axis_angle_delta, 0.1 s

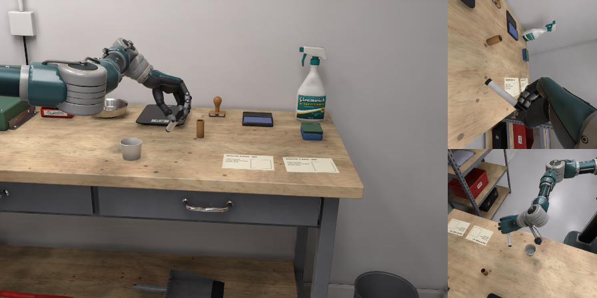R 494 -639 145, -37 -41 -83, 68 -73 5, 12, tips 16 32 124, 21 60 125, 4 58 125, -13 56 122, -28 56 109. Camera -783 -828 567, 93 4 -37, 6 -100 3

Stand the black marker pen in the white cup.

position: -1.1 3.8 1.5; rotation: -0.39 0.69 0.61 13.5; gripper: 0.0; thumb: -0.1 2.1 -0.7; index: 0.0 -1.4 -0.5; middle: 0.0 -0.5 -0.2; ring: 0.1 -0.3 -0.1; little: 0.0 0.0 0.0
